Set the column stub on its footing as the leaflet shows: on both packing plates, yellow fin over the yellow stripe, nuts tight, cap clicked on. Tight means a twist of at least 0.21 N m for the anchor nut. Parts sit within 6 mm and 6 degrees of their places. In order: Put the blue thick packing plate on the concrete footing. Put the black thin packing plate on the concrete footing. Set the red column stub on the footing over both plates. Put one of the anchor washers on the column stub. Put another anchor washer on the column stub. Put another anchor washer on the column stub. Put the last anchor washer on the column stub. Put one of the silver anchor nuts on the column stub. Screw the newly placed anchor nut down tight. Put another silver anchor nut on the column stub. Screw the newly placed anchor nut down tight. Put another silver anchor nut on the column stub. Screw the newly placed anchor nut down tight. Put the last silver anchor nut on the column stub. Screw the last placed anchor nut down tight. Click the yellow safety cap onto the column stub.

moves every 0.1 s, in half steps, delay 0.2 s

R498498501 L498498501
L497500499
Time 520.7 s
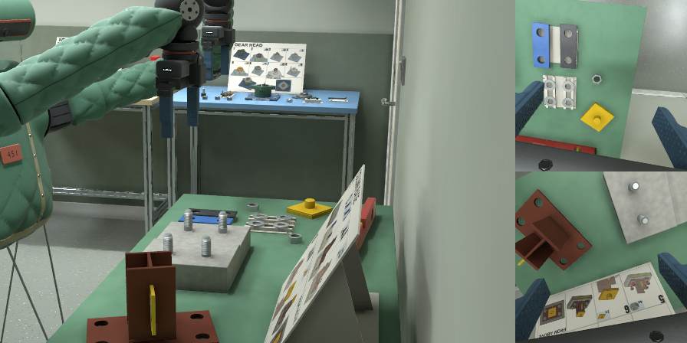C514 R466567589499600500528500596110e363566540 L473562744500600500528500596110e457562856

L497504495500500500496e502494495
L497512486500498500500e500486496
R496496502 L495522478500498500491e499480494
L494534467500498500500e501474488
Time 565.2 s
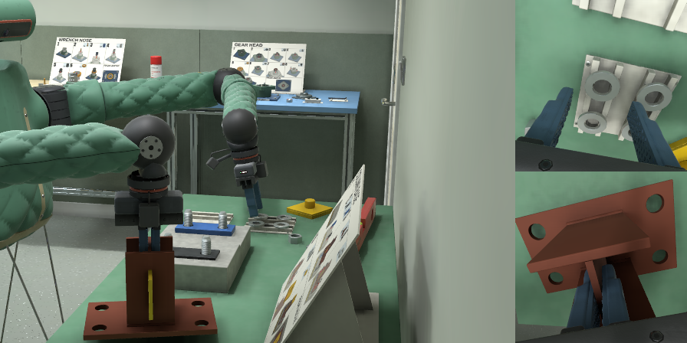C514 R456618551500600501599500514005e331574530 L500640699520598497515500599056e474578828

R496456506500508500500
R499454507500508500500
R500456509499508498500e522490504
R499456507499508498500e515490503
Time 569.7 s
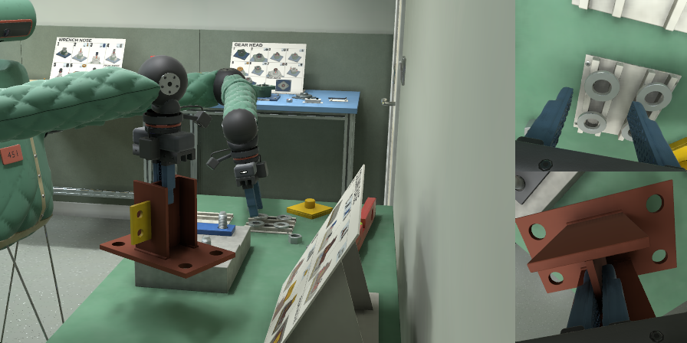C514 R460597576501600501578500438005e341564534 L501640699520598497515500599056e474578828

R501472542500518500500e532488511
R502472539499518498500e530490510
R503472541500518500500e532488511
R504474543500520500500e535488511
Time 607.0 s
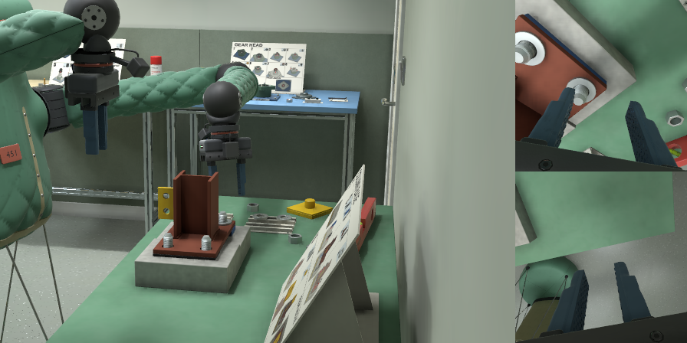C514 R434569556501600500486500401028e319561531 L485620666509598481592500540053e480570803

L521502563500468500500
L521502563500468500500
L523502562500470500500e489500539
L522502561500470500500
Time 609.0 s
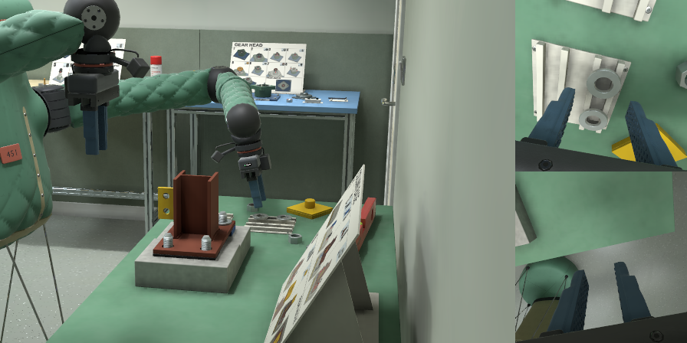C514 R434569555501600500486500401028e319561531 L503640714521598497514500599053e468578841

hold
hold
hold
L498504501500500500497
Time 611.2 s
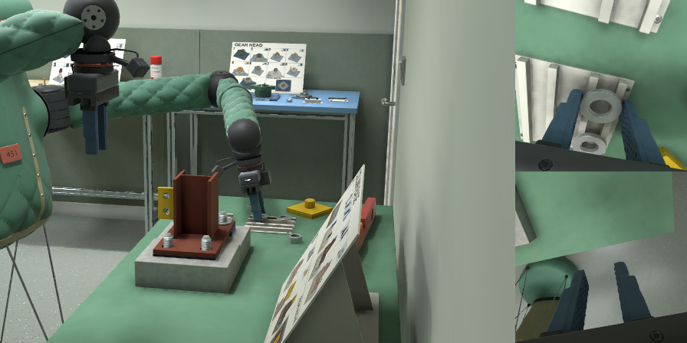C514 R434569555501600500486500401028e319561531 L503649714520598497514500599039e469582840

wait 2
L498496501
L498494501
L498492501
L497492504
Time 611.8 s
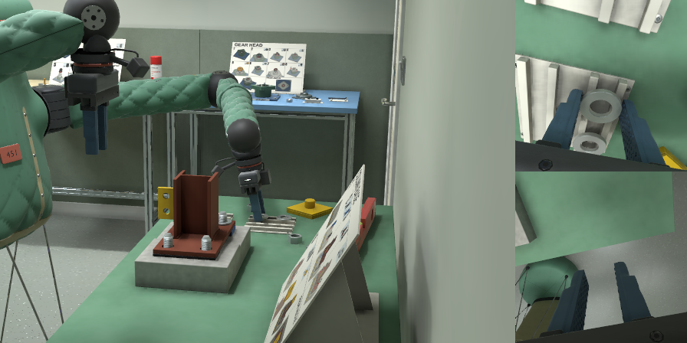C514 R434569555501600500486500401028e319561531 L503649714520598497514500599039e469582840

L499486503
L498478501
L498470501
L499464503
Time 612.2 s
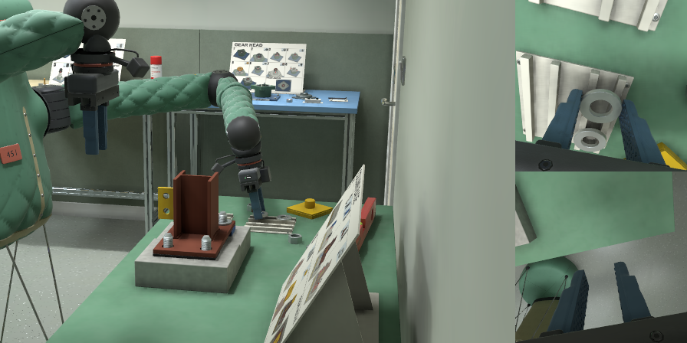C514 R434569555501600500486500401028e319561531 L503646714520598497514500599039e469581841

L498456501500496500500
L495450496500492500500
L491448487500490500500
L485446479501486502500
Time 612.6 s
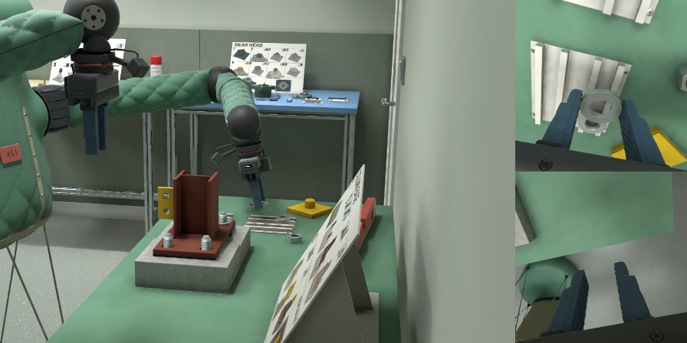C514 R434569555501600500486500401028e319561531 L503639714520598497512500599039e468578841

L478444466500484500500e518470451
L475446459500484500500e518468448
L470444450500484500500
L469446448500484500500
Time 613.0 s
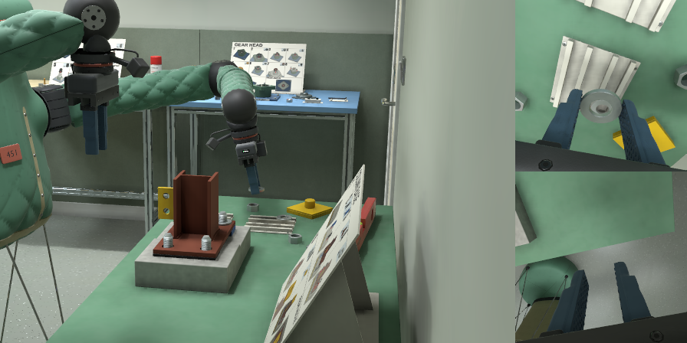C514 R434569555501600500486500401028e319561531 L499628708520598500502500600039e470573835

L470448446500484500500
L471448443500486500500
L469448444500486500500
L468448442500484500500e513468428
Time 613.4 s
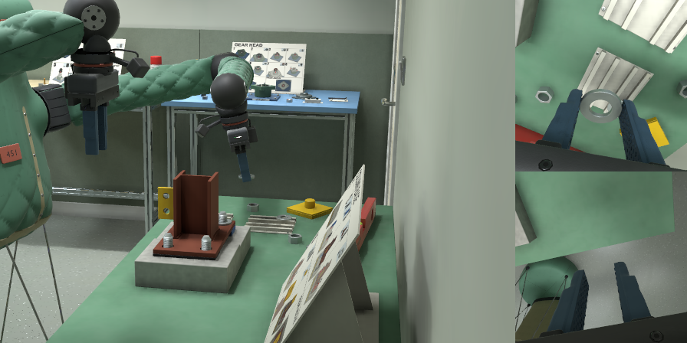C514 R434569555501600500486500401028e319561531 L493617696520598503490499600039e474566823

L469448444499484498500e509466426
L470448446499484498500e508468427
L468448447500484500500e506472428
L467450447498484501500e504474428
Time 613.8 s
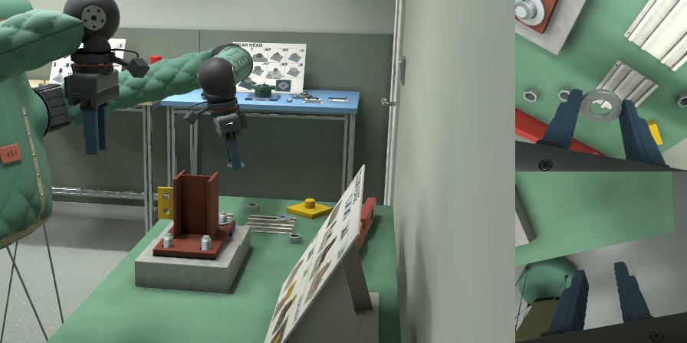C514 R434569555501600500486500401028e319561531 L487606683520598505478499598039e476558809

L467454443498484501500e502474425
L467458440500486500500
L466466432500484500500
L464476429499484498500
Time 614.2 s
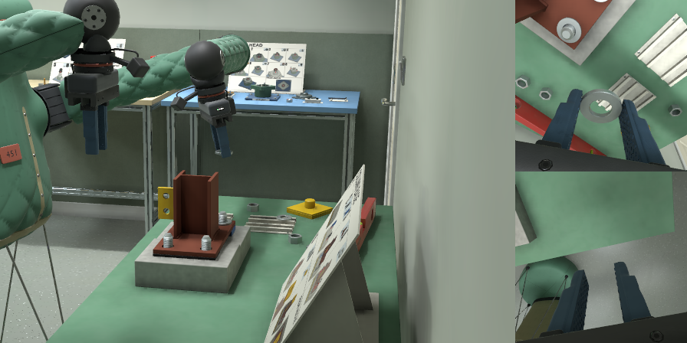C514 R434569555501600500486500401028e319561531 L481596670519598507467499594039e477550795

L463486427499484498500
L461492428500484500500
L461496428500486500500
L461498432497486499500e490496413
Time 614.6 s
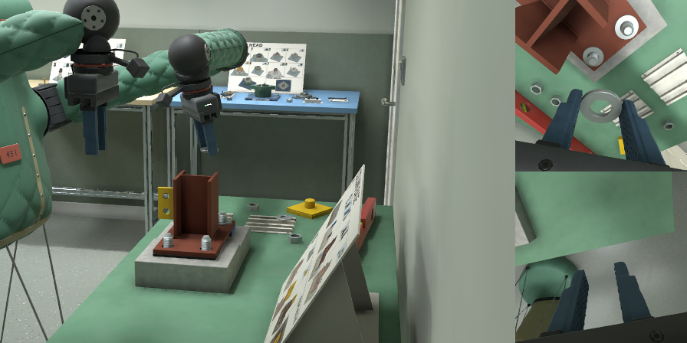C514 R434569555501600500486500401028e319561531 L473592654518598510456499590039e476545778

L461500432497488499500e487496412
L462498430500490500500
L462500430500494500500
L464500429
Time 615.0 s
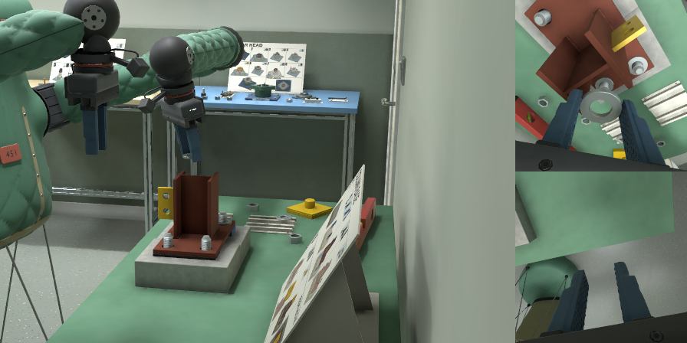C514 R434569555501600500486500401028e319561531 L464592636517598512446499584039e473543756

L465502430498498501500
L466506432
L472526445
L481548463
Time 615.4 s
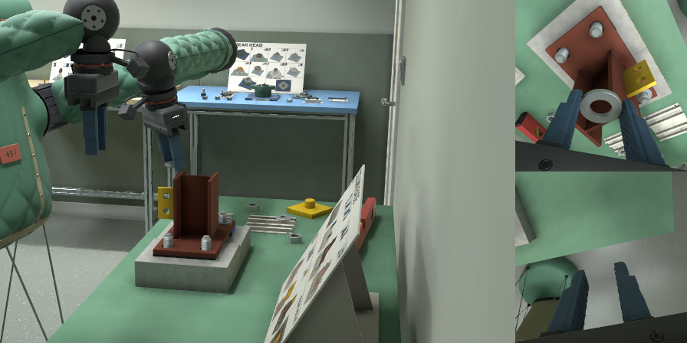C514 R434569555501600500486500401028e320561531 L458593622516598512445499583039e470543744

L490558485
L496556502
L501554506
L503546505
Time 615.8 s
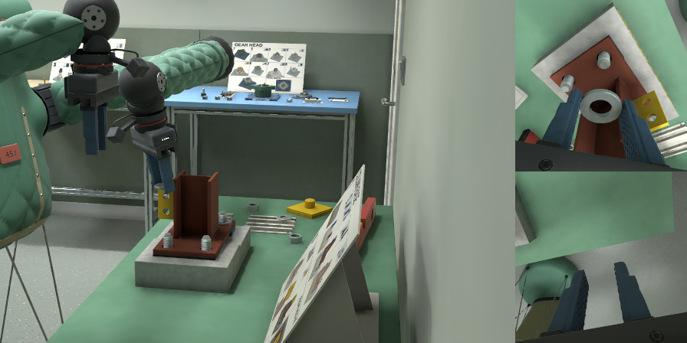C514 R434569555501600500486500401028e320560531 L455604615516598512445499583039e468548734

L501538506
L501532506
L501524506
L499518507
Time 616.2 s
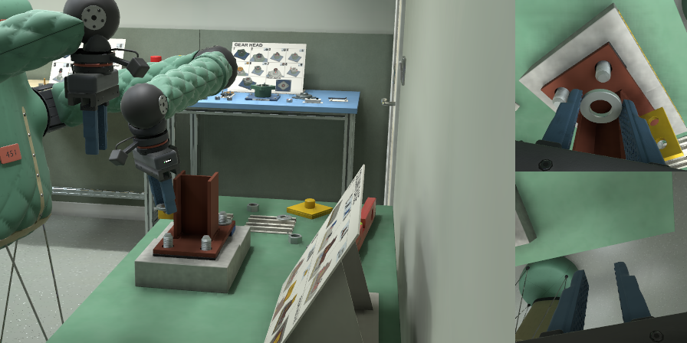C514 R434569555501600500486500401028e320560531 L456614616516598512445499583039e470553734

L499510507e498506492
L500506504e496504488
Le497510486
hold
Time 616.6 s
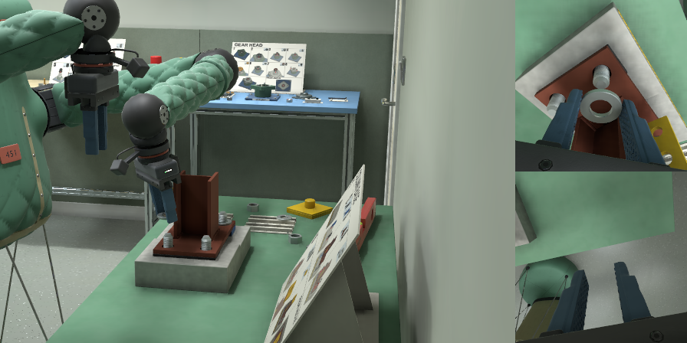C514 R434569555501600500486500401028e320561531 L456619617516598512445499583039e471555735

hold
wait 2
L497498504
L496500502499500498500
L498502501
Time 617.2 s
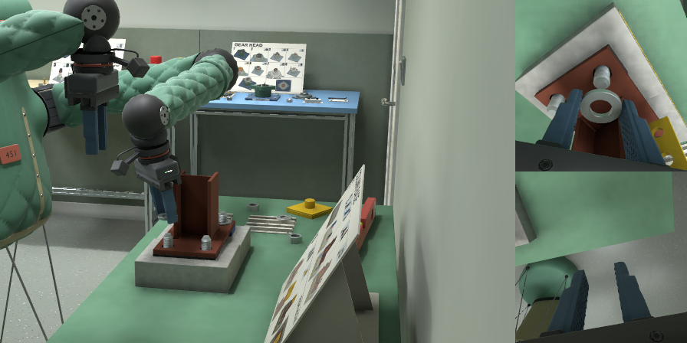C514 R434569555501600500486500401028e320561531 L456619616516598512445499583039e471555735

L498504501
L499506503
L499506503
L498508501
